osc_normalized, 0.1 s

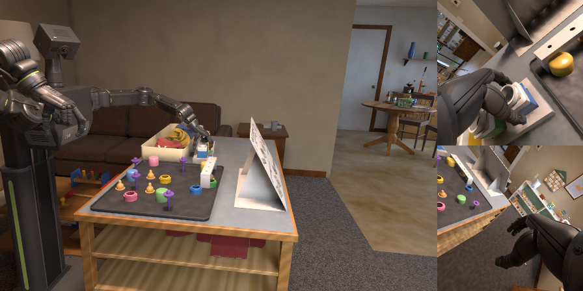R 384 -472 333, 0 0 -100, 96 29 0, 56, tips 13 5 105, 20 74 105, 5 74 105, -9 34 55, -18 33 50. L 604 325 82, 0 -1 -100, -100 -9 0, 67, tips 13 1 105, 20 -79 105, 5 -79 105, -8 -34 55, -18 -33 49. Base. Camera 839 -1154 521, -10 96 -27, 99 11 4

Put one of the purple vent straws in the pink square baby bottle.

[0.000, 0.000, 0.000, 0.000, 0.000, 0.000, -0.40, 0.000, 0.000, 0.000, 0.000, 0.000, 0.000, 0.000, 0.000, 0.000, 0.000, 0.000, 0.000, 0.000, 0.000, 0.000, -0.016, -0.050, 0.091, 0.000, 0.000, 0.000, -0.34, 0.000, -0.039, 0.000, 0.000, 0.037, 0.000, 0.000, 0.038, 0.000, 0.000, 0.000, 0.000, 0.000, 0.000, 0.000, 0.000, 0.000, 0.000]
